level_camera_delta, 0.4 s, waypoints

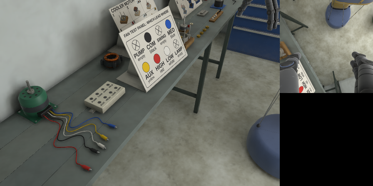R 531 439 1078, 0 100 0, 51 0 -86, 152, tips 0 -92 177, 15 90 178, -15 90 178. Base. Camera 725, -1 63 77, 100 1 0

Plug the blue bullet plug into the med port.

R500500500500500500500 B537565464
